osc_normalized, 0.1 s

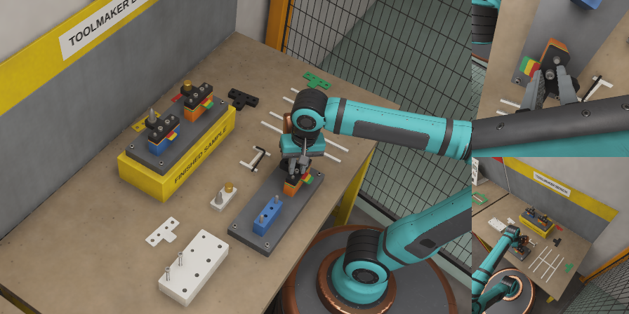R 331 38 107, -1 0 -100, 85 52 -1, 20. Camera 147 1043 1292, 22 -62 -76, -91 -41 7

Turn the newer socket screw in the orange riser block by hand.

[0.001, -0.001, 0.002, 0.000, 0.001, 0.005, 0.99]
